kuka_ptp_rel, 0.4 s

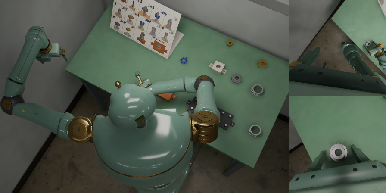R joints 56 11 -101 93 42 -70 -97, 391 72 878, 41 33 -85, 62 -79 0, 82. L joints 107 74 -82 103 153 -141 85, 394 420 1250, 0 0 -100, 0 -100 0, 110. Torso joints 448. Base. Camera -265 -117 2548, 34 8 -94, 0 -100 -9

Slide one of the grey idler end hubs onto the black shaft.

R: PTP_REL {A1 -0.62, A2 -0.31, A3 -0.35, A4 -1.08, A5 -0.97, A6 0.94, A7 -0.13}
